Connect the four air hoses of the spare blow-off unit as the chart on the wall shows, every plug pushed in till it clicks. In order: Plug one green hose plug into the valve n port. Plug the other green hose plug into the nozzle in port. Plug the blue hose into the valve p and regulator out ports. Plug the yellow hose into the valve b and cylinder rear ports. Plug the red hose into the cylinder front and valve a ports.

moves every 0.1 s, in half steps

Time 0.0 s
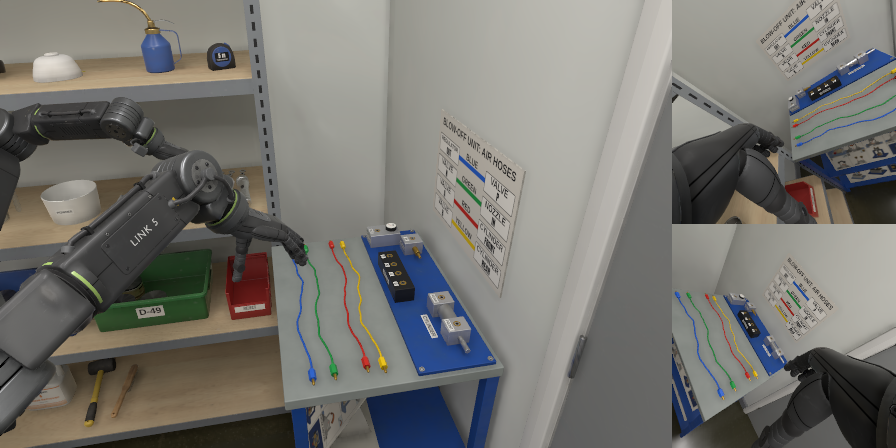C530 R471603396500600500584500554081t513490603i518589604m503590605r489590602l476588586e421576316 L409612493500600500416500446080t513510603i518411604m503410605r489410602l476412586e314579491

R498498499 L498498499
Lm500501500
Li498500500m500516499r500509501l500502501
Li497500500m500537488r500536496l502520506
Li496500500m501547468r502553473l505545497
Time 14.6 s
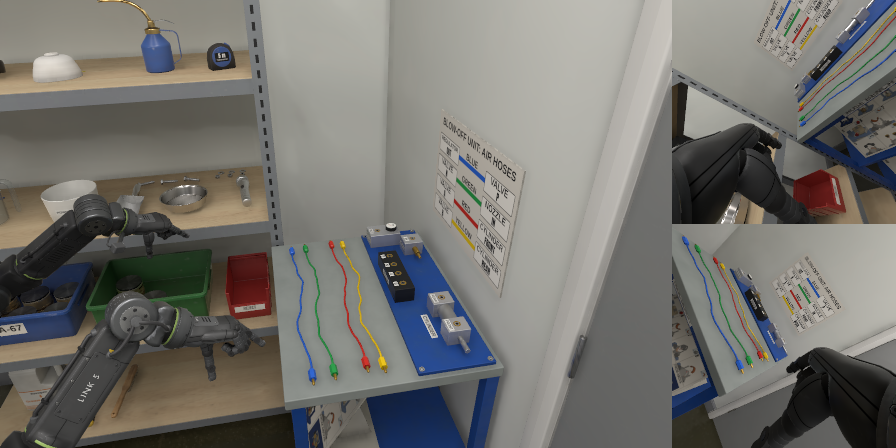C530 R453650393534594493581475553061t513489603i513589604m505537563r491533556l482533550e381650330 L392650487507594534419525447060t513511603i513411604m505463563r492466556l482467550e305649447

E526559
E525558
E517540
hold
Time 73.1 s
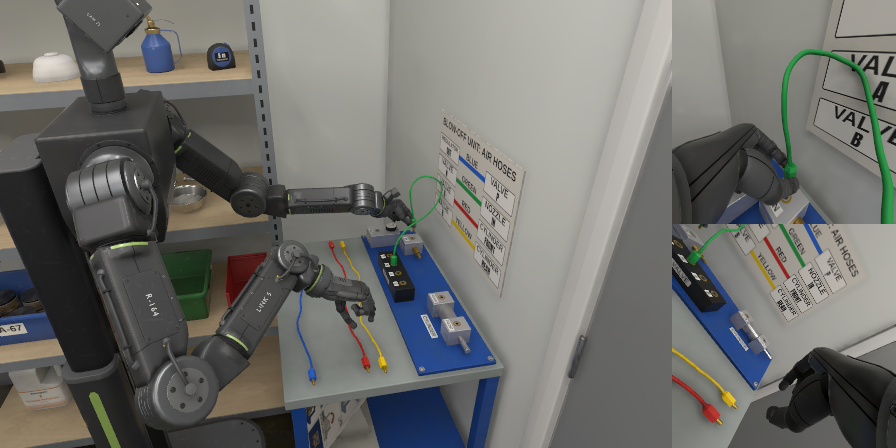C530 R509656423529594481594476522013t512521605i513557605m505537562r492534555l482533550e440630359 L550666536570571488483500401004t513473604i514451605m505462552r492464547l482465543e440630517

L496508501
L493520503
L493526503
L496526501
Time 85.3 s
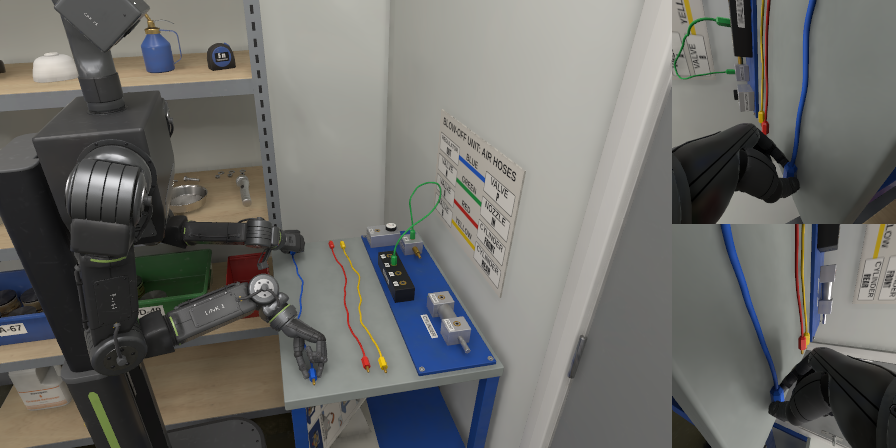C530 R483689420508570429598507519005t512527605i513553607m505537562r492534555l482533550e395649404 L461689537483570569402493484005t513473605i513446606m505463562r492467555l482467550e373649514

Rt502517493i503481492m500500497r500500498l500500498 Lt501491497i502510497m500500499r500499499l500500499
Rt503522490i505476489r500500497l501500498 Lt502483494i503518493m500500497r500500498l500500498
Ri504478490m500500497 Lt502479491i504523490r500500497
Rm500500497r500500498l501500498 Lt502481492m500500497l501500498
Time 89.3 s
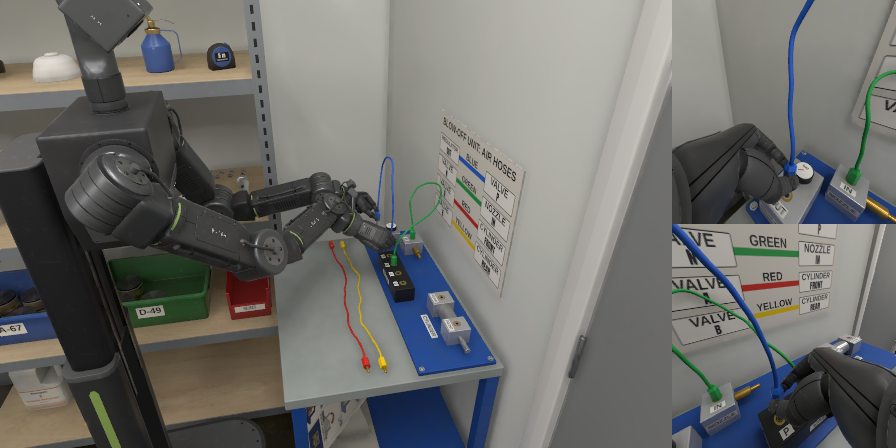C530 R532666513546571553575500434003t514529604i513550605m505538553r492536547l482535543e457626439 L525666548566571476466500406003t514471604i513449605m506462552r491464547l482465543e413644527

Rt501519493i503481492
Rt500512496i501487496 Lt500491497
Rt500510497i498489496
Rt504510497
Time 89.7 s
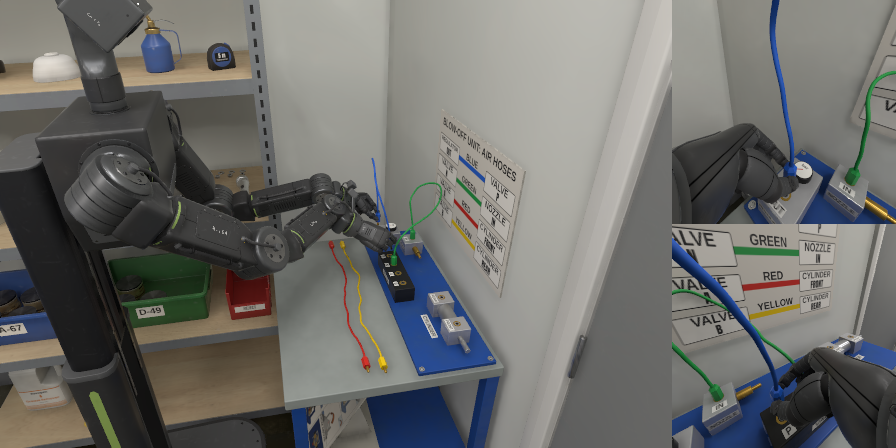C530 R532667513546571553576500435003t511529604i515550606m505538553r492536547l482535543e458625439 L525666548567571476466500406003t513471604i513449606m506462552r491464547l482465543e413644527

hold
hold
hold
hold
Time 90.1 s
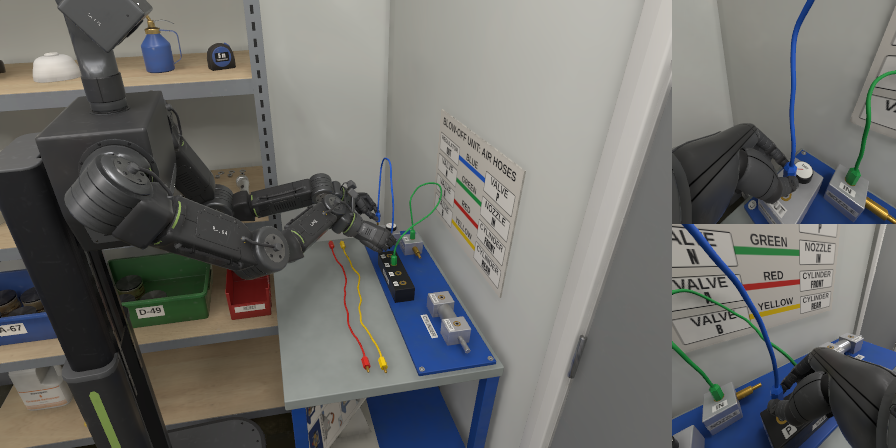C530 R532667513546571553576500435003t515528605i513550605m505538553r492536547l482535543e458625439 L525667548567571476466500406003t513471604i513449606m506462552r491464547l482465543e413644527

R497498495t499511497i502490497
L497496495
hold
hold
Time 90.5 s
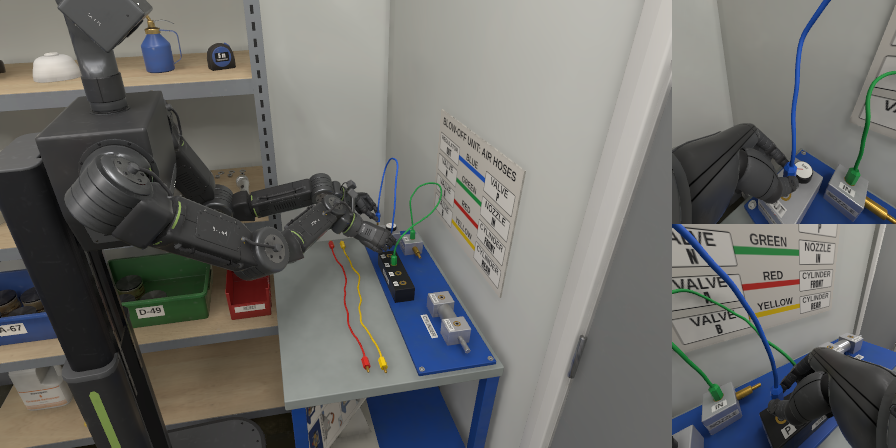C530 R532667513546571553576500435003t514528605i514550606m505538553r492536547l482535543e458626439 L525666548567571476466500406003t513471604i513449606m506462552r491464547l482465543e413644527

L498498498
hold
hold
hold
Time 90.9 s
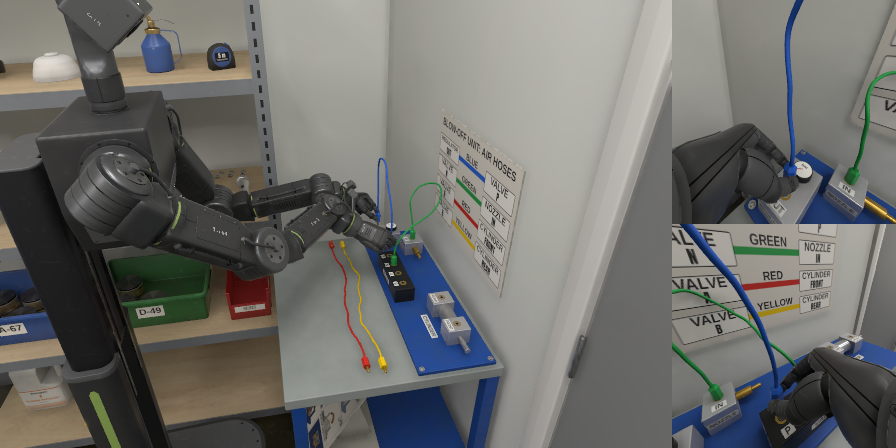C530 R532667513546571553576500435003t514528605i514550606m505538553r492536547l482535543e458626439 L525666548567571476466500406003t513471604i513449606m506462552r491464547l482465543e413644527

R498504498 L498506500
R497510497 L498514502
R497518497e505492505 L498520502
R497520495e507490504 L498520502
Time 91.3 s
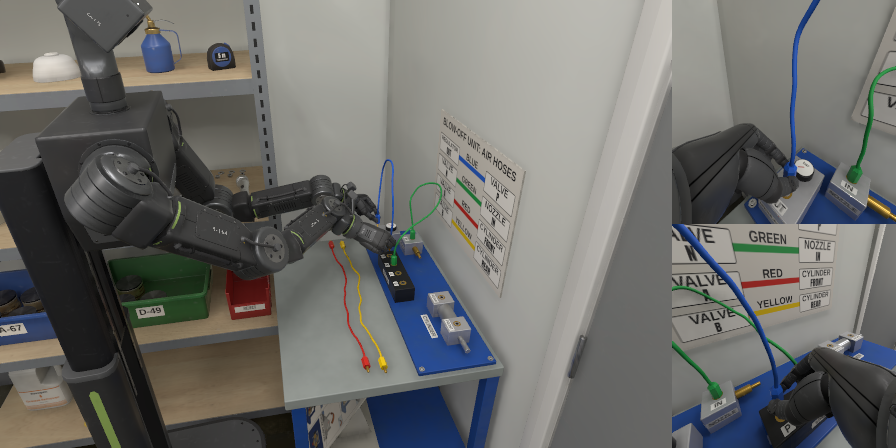C530 R532668513546571553576500435003t514528605i514550606m505538553r492536547l482535543e458626439 L525668548567571476466500406003t513471604i513449606m506462552r491464547l482465543e413644527

R499518496e509488504 L498518500t502491497i502510496
R499516496e507490506 L498516500
R499512496e507490506 L498512498
R498508498e507490506 L498508498e502496509
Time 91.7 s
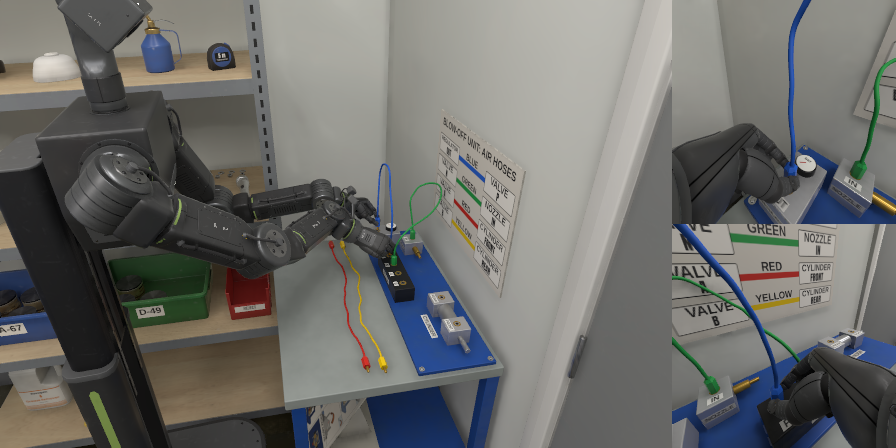C530 R532671513546571553576500435003t514528605i514550606m505538553r492536547l482535543e459624440 L525671549567571476466500406003t514472604i513449605m506462552r491464547l482465543e413644527

R498506498e507490506 L498506498
R498504498e507490506 L498504498
Re505492505 L498502498
R499502496
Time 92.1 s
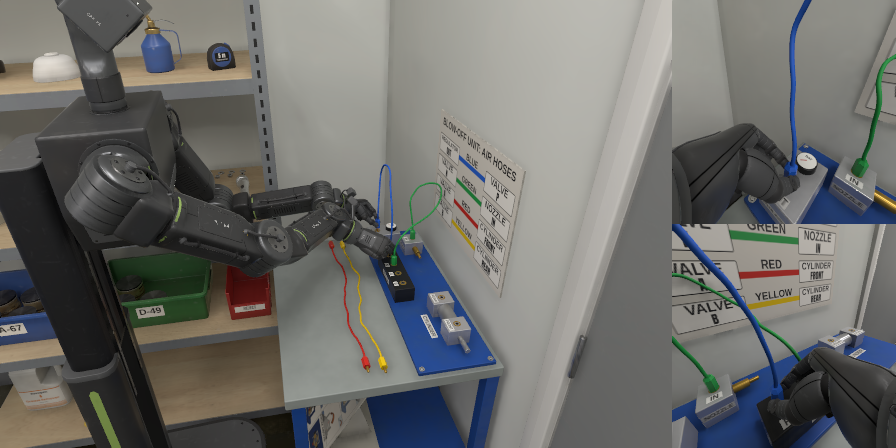C530 R532672513546571553576500435003t514528605i514551606m505538553r492536547l482535543e460623440 L525672548567571476466500406003t514472604i513449605m506462552r491464547l482465543e413644528

Rt499513495i501487495
Rt499511496i501489496
Lt499491497i501508497
Rt500511497
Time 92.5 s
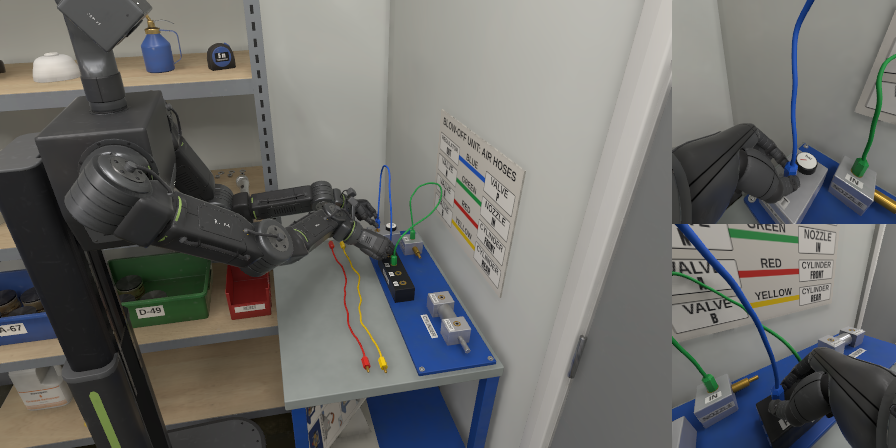C530 R532672512546571553576500435003t513528604i513550605m505538553r492536547l482535543e460623440 L525672548567571476466500406003t514472604i513449605m506462552r491464547l482465543e413644528

hold
hold
R498502500 L498502498
R498504500t501514495i503485495 L498504498t499488496i502512496
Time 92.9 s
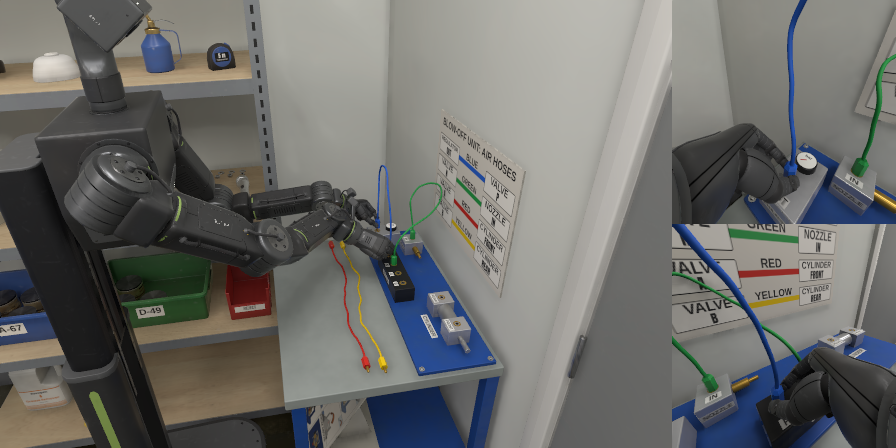C530 R532673512546571553576500435003t513528605i513550605m505538553r492536547l482535543e460623440 L525672548567571476466500406003t514471604i513449605m506462552r491464547l482465543e413644528

R498508502t501517494i503483494e504490511 L499508496t499487496i502513496
R498510500t501520492i503480491e506488512 L499510496t500484494i503516494
R498512500t502523490i504477489e506488512 L498514498t500481492i503519492
R498514498t502526488i503474487e502490511 L500514498t501478491i504522490
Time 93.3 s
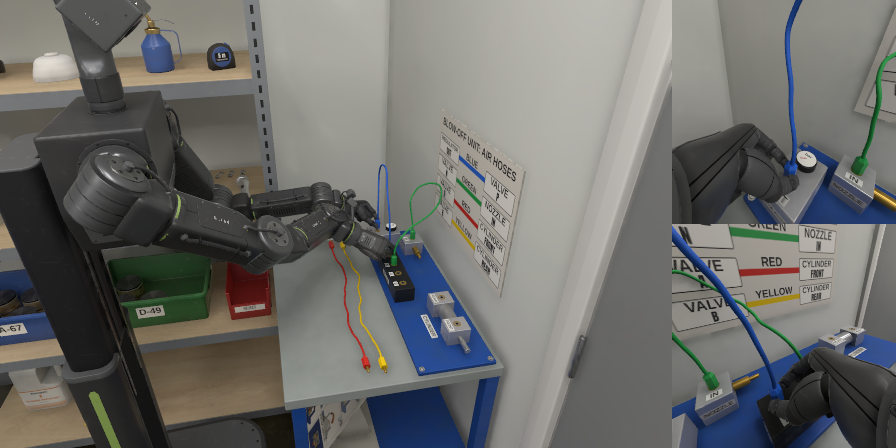C530 R531673513547571553576499435002t513529604i515550605m505538553r492536547l482535543e460621441 L525673548567570476466501406002t514470604i513449605m506462552r491464547l482465543e413644527

R500512498t503528486i503472485e502492511 L500514498t501476489i505525488
R500510500t504531484i506469483e502492509 L500510498t502473487i506528486
Lt502472486i506529485
hold
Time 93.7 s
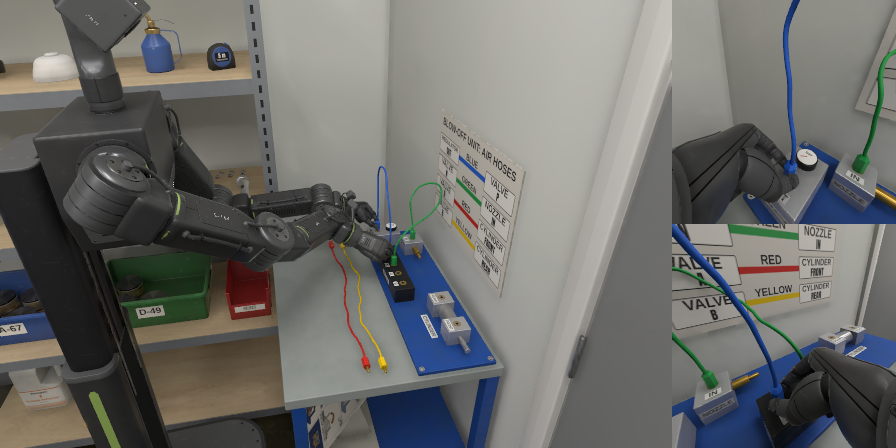C530 R532674513547571553576499435001t514530604i514550605m505538553r492536547l482535543e461620442 L525674548567570476466501406001t514470604i513449605m506462552r491464547l482465543e413644527

Lt501472486
hold
hold
R498502500t501516494i502483493 L500502498t500485494i503516494
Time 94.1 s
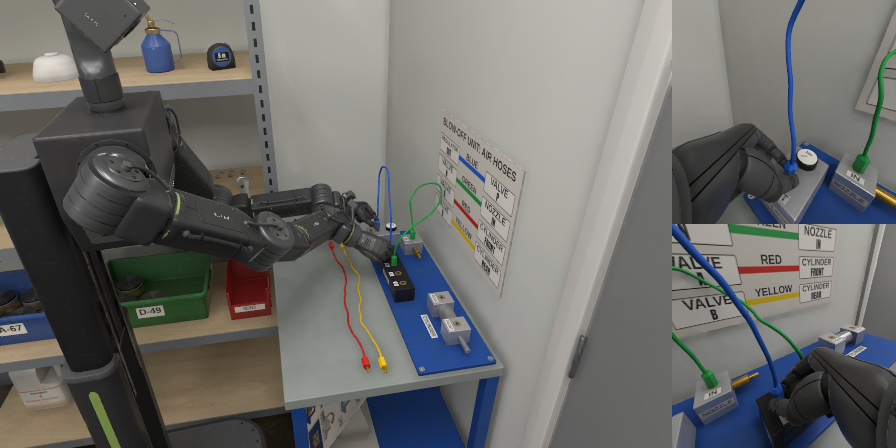C530 R532674513547571553576499435001t514530604i514550606m505538553r492536547l482535543e461620442 L525674548567570476466501406001t514470604i513449605m506462552r491464547l482465543e413644527

R498498500t499500500i500499500 L500498498t501500500i500501500
R498494500t500499500i500501500e509492496 L500496498t500501500i500499500
R498490500t500499500i501501500e513490495 L500492498t499501500i499499500
R498478498t500498500i500501500 L498482498t499501500i499499500
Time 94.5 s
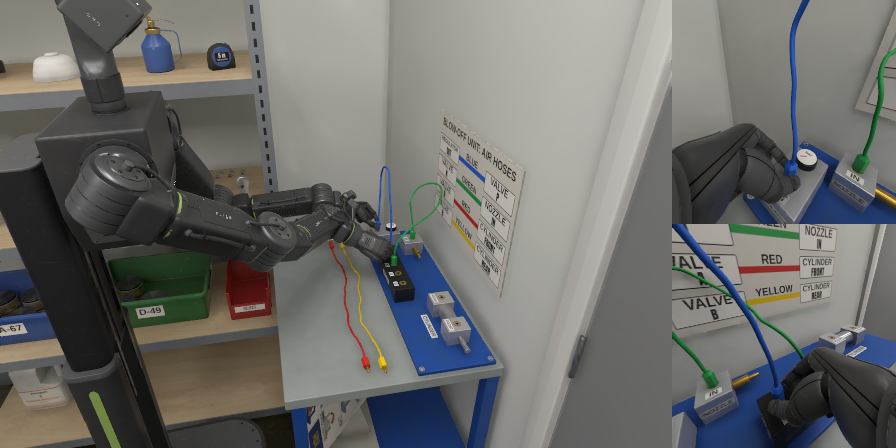C530 R532674513546571553576500435005t514528605i513553606m505538553r492536547l482535543e462620441 L525674548567571476466500406005t515472604i513447605m506462552r491464547l482465543e413644527

R499468494t501500500i500499500 L498470498t500499500i500501500
R499462494t500499500i500500499 L498464498
R499462494t499503500i500495499m500499510r500498509l501498507 L498464498t498498500i500503500m500501510r500503509l501502507
R499470496t499506498i500492498m500499509e514488491 L498472500t499496499i501505499
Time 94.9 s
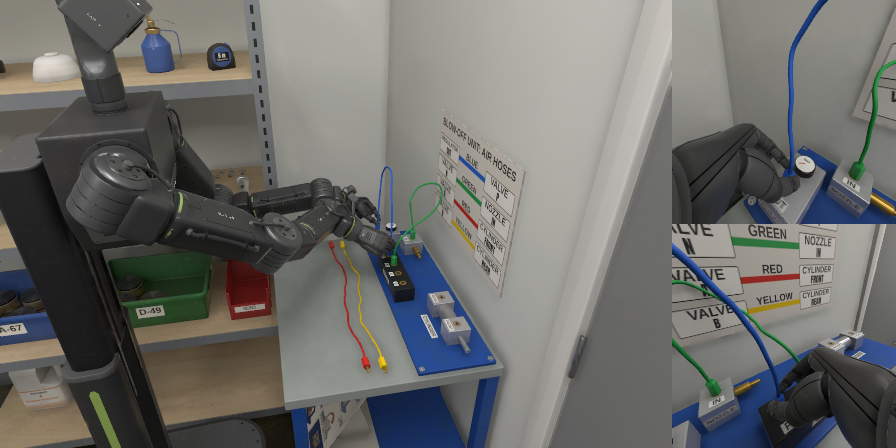C530 R532669513546571553576500435005t514527605i514552605m505537555r492535549l482534544e465619438 L525670548567571476466500406003t514472604i513448605m506463554r491465549l482466544e413644528

R498480498t501518493i503481493m500499505r500499505l500499504e511488496 L498480500t500484494i502517494m500500506r500501505l500501504
R498492498t503527487i505474486m500500498r500501498l500501499 Lt503474488i505526487m500500498r500499498l500500499
Rt499498501i499502501m500500501r500500501l500500501 L498496498t500502501i500499501m500500501r500500501l500500501
R498500498t500509496i500491496m500500501r500500501l500500501 L498498498t500493497i501507497m500500501r500500501l500500501
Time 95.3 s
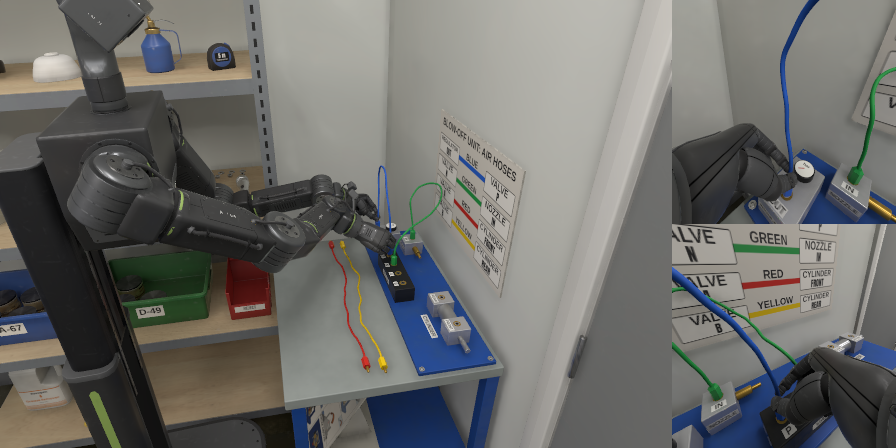C530 R532667513546571553576500435000t513532603i514546604m505536560r492534553l482533548e466618437 L526668549566571476466500406000t513468603i514453604m506463560r491466553l482467548e413644528

R497504495t502521490i504479489m500500499r500500499l500500499 L497502497t502480491i504519491m500500499r500500499l500500499
R499508496t504528485i506473484 L498508498t504472485i506527484
R499514496m500500497 L498514500m500500497
R499520496t504527486m500500497r500500498l501501498 L500520500m500500497r500500498l501499498
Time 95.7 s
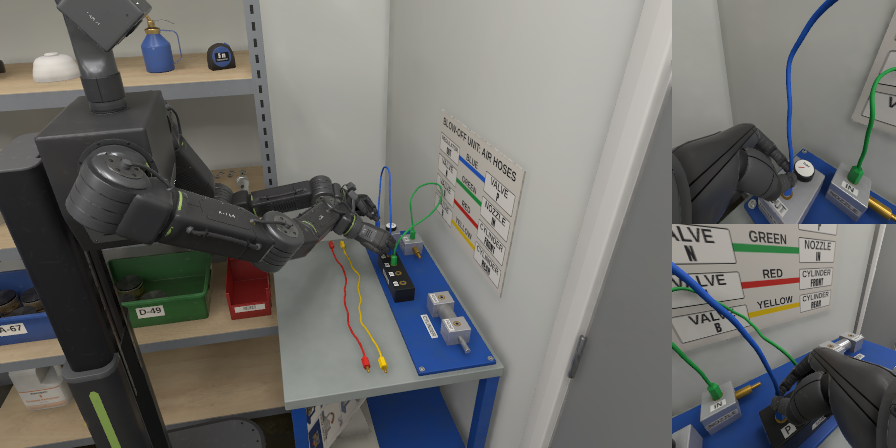C530 R532668513546571553576500435000t513533603i514545604m505537559r492534552l482533547e466618438 L525668548567570476466500406000t513467603i514453604m506463559r492466552l482467547e413644528

R501526496r500500498 L500524500r500500498
R501528496m500500497r500500498l500500498 L500528500m500500497r500500498l501499498
R502530498t503525487i505475486r500500498l500500498 L502532500r500500498l500500498
R505530497t502521490i504479489m500500498r500500498 L503532503m500500498r500500498l500500498
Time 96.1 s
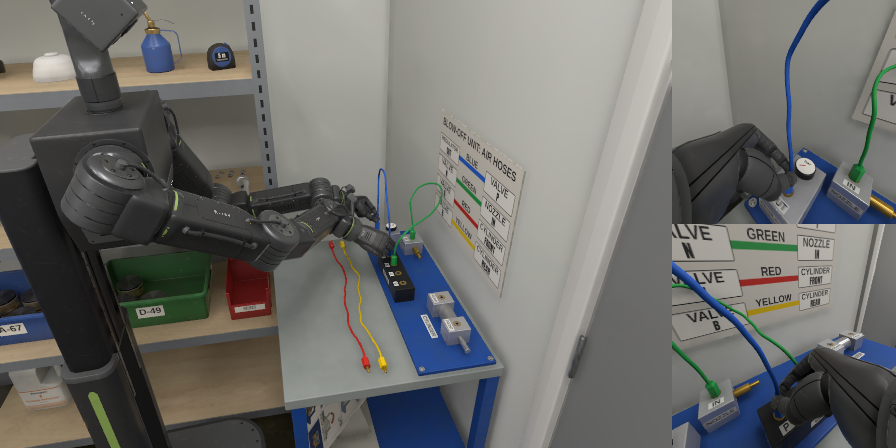C530 R532669512547570554576499435000t514533603i514545604m506537555r492534550l482534545e465618439 L525670549568570476466501406000t513467603i514453604m506463555r492466550l482466545e413643528

R507530495t501515494i502484493m500501499r500501498l500501499 L505532503t503475487i505525486m500500498r500499498
R507524497t501511496i502488495m500501500r500501499 Lt502480491i504520490m500499498l500499499
Rt499506499i499494498m500500501r500501501l500500501 Lt501485494i502515493m500499500
R504522499t498504499i498495499m500499503r500500502l500499502 L502524502t500491497i501510497m500500502r500499500l500500501
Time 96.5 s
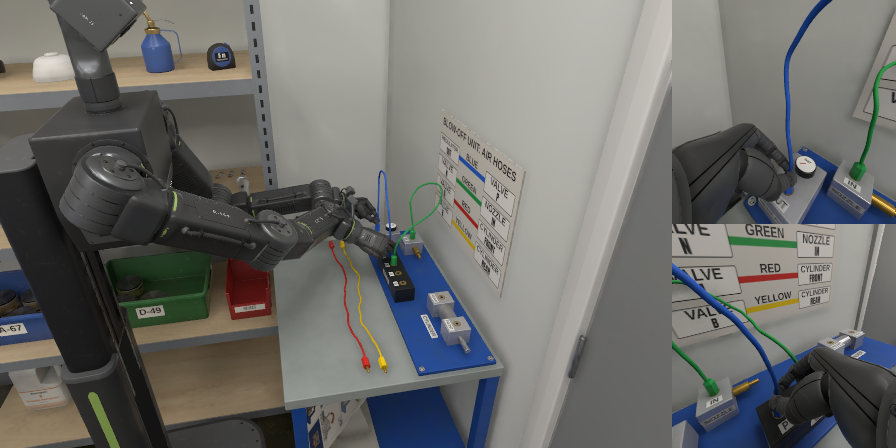C530 R532671512547570554576500435000t515532603i516546604m506537555r492535549l482535544e464618440 L525671549568570476466501406000t513467603i514453604m506462553r492465548l482465543e414643528

Rr500499503l500499502 Lt500496499i501505499m500501503r500500502l500501502
Rm500500503l500499502 Lm499501503r500500503l500501503
Lm499500503
Rt497506498i500493497 Lr500500502
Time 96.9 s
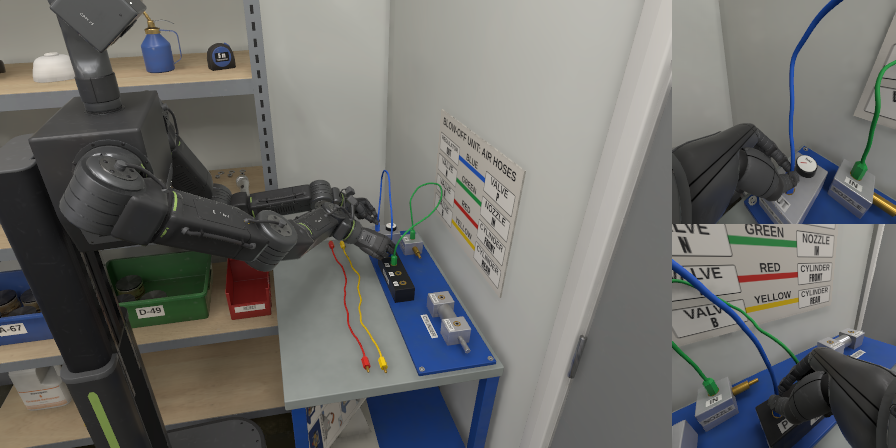C530 R532671512547570554576499435000t517532603i515547605m505537558r492534551l482533547e464618440 L525671549568570476466501406000t516468603i514453605m505463557r492465551l482466546e413644528

Rt496507498i500492497 Lm500500502l501500501
Rt497508497i501490496
Rt497509497i501489496m500500499
Rt497510497i501488495 Lt496494499i500507498
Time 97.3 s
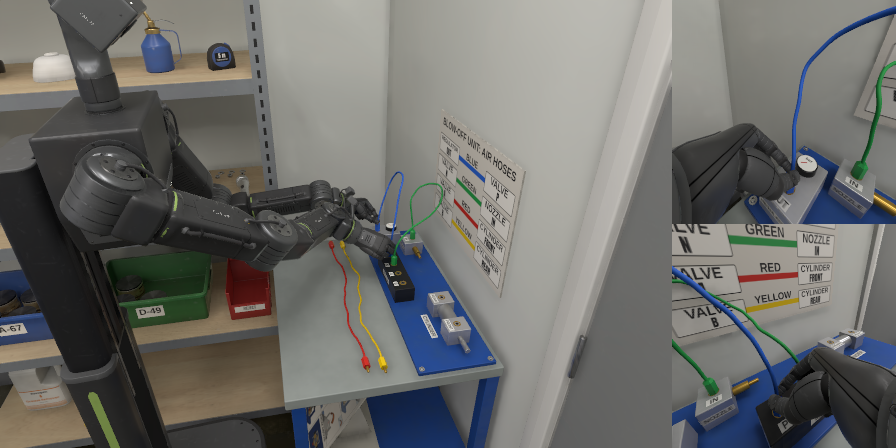C530 R532671512547570554576499435000t517532603i515547605m505537558r492534552l482533547e464618440 L525671549568570476466501406000t518467603i514453605m505463559r492465552l482466547e413644528

Rt497512496i501487494r500501499l501501499 Lt496493498i500508497
Lt496492498i501509497m500500499
Rt498514495i503485494m500500499 Lt497491497i502510496r500500499l500500499
Rt498515494i503484493 Lt497490496i502511495
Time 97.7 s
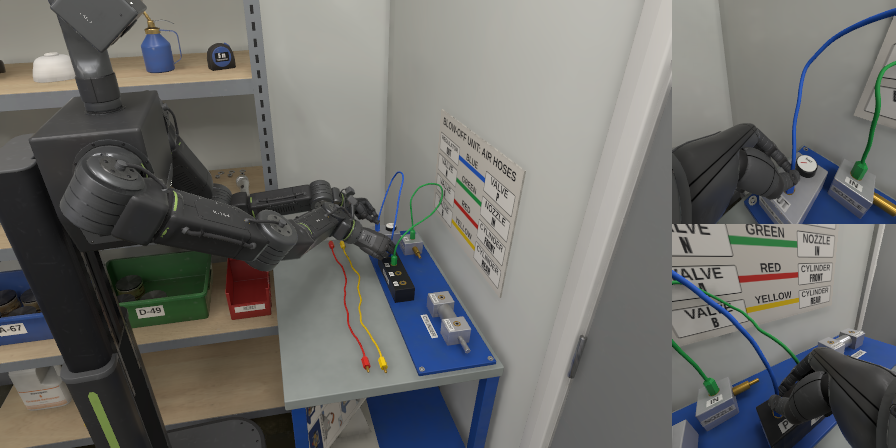C530 R532671512547570554576499435000t517533603i514547605m506537557r492535551l482534546e464618440 L525671549568570476466501406000t518467603i514453605m505463558r492465552l482466547e413644528

Rt498516494i503483492m500500499r499500499l500500499 Lt497489496i502512495m500500499
Rt497517493i501481491m500500499 Lt497488495i502514494r500500499
Rt497518492 Lt497487495i502515494m500500499
Rt499519492i504480490r500500499 Lt496486494i501516493m500500499l500500499
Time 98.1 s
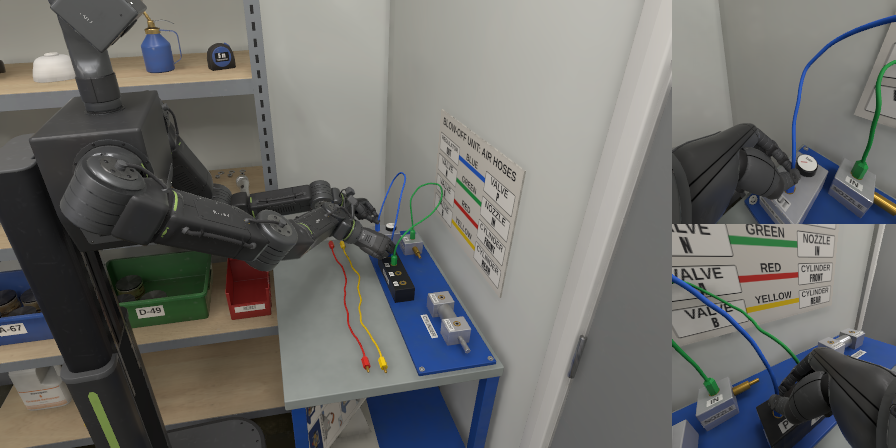C530 R532671512547570554576499435000t517533603i514547605m506537556r491535550l482534545e464618440 L525671549568570476466501406000t519466603i516453605m505463557r492465551l482466546e413644528

Rt499520491i504479489m500500499 Lt496485494i501517492r500500499
Rt499521490i504478488l500500499 Lt496484493i501518491m500500499
Rt499522490i504476488r500501499 Lt497483493i502519491
R504518499t499523489i504475487m500501499 Lt498482492i504520491m500500499r500499499
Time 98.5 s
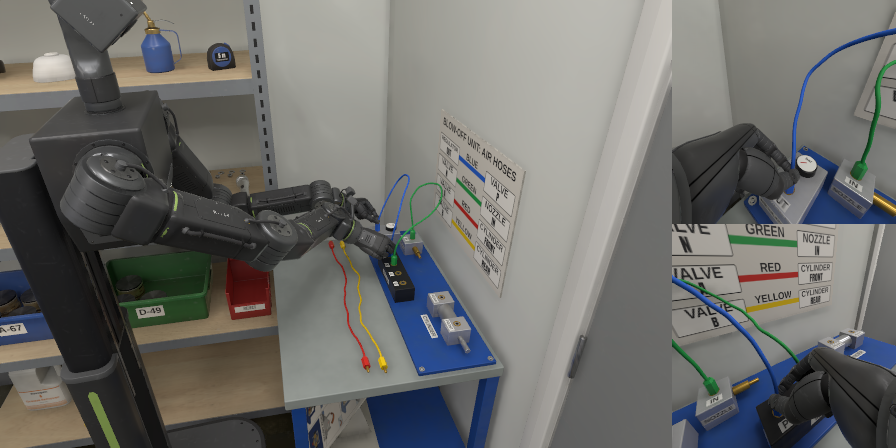C530 R532671512547570554576499435000t517533603i515547605m506537555r491535549l482534544e464618440 L525671549568570476466501406000t518466603i514453605m505463556r492465550l482466545e413644528

Lt498481491i504521490l500499499
Rt500525487i505474485m500500499r500500499l500501499 Lt498480491i504522489m500499499
Rt500526487i505473484m500500499 Lt498479490i505522488m500499499r500500499
Rt500527486i505472483 Lt498478489i505523487
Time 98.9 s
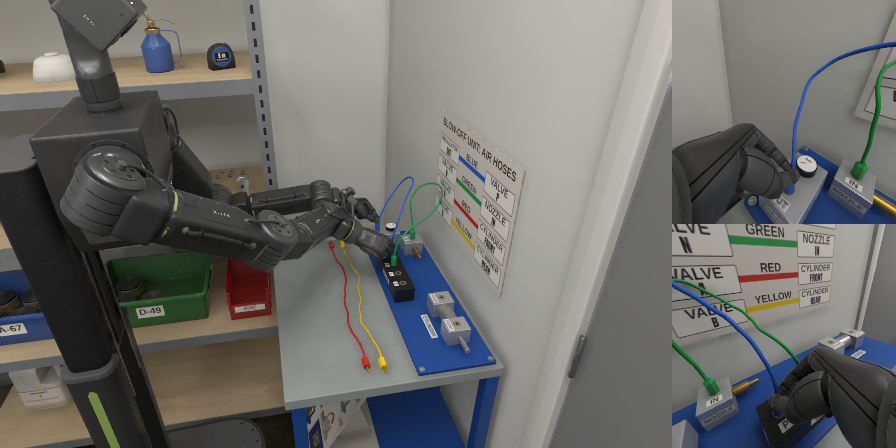C530 R532671512547570554576499435000t517533603i514547605m506537554r492536548l482535543e464618440 L525671549568570476466501406000t518466603i514453605m505462555r492464549l482465544e413644528

Lt498477488i505524486m500500499l500500499
Lt498476488i505525486r499500499
Lt499475487i506526485m500500499
R504516499t499524487i504474485 L504518499t498478489i504523487
R504514499t498511495i502487494m500499503r500500501l501499502 L504516499t496491496i502511495m500500502r500501502l500500501
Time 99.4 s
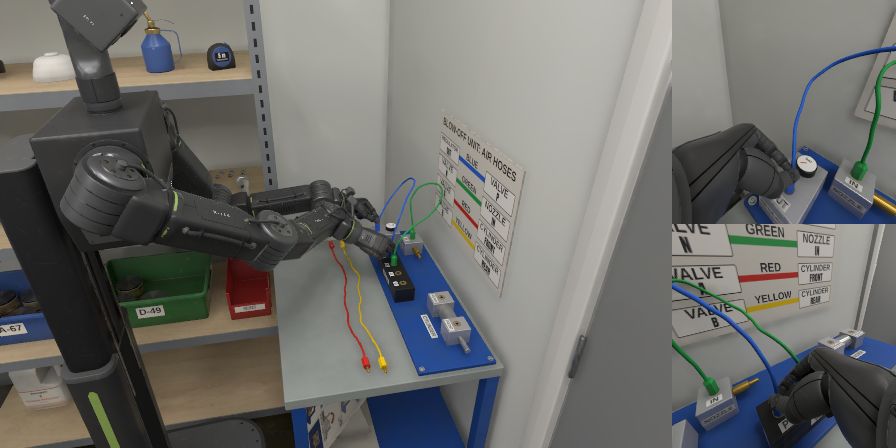C530 R532671512547570554576499435000t517533603i515547605m506538554r492536548l482535543e464618440 L525671549568570476466501406000t518466603i514454605m505462554r491465548l482465543e413644528

R504508499t496495500i499504499m500498506r500498506l501498505 L502510498t495507501i500495500m500501506r500501506l501502505
R502498500t495489501i498510500m500500506r500499504l501498506 L502502498t494512502i498490501m500501507r500501504l500501504
R500488500t494487502i498511501m500500505 L501492496499500504500t493514502i498489501
R493474494t494489502i497510501m500500502r500500502 L495478495t494511501i498491501m500500503r500500502l500500501
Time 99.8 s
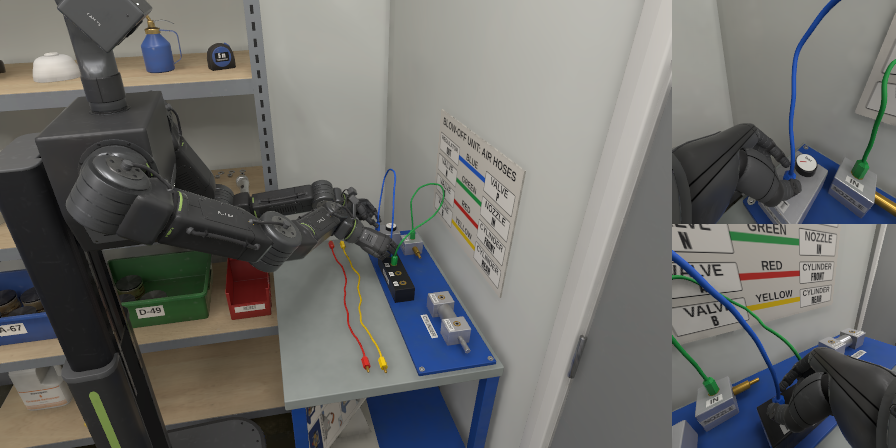C530 R533671512546571553576500435011t513522604i513556605m506536561r492534552l482533549e465619439 L526672549566571476466500406012t513478605i513443605m505463561r491466552l481466548e413644527

R483462486t498496501i498506500m499500503l500500501 L484464490t497505500i499497500l501500501e490500510
R473456473498500498500t500501500i498504500 L472458486502500500500t500500499i500501500l501500501e481502512
R469460464494498492500i499501500r500500502 L468460480506504501500t501498500r500500502l500500501e479504512
R468470460487494487500i500498500 L466466478513508507500l500500501
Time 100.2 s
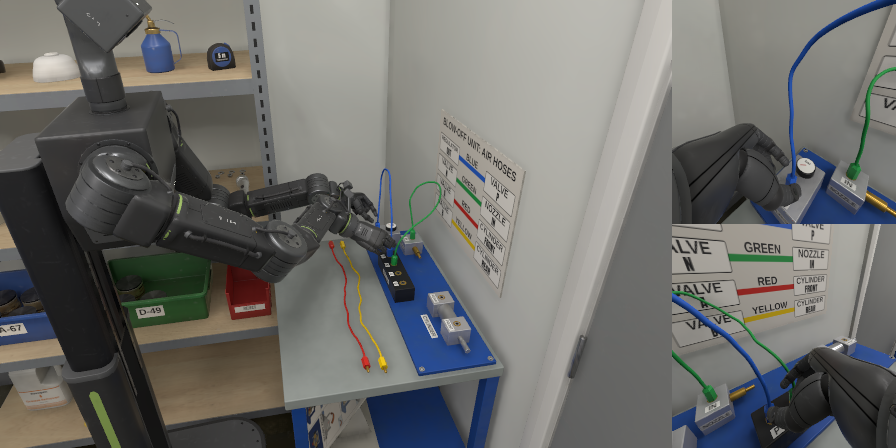C530 R529664509547571552576497435014t512522604i512561605m505536563r492534555l482533550e468620432 L522665547566572477465501406013t512479604i513443605m505463562r491466555l482467549e410644529

R468480458478490479500i501496500 L466474476520514511500t501499500
R467488456471488473500t501500500e486536454 L467480472528518514500t501499500
R468490452466488470500e453568455 L468486470533520516500
R468494443461488471500e430586456 L468488470537522519500
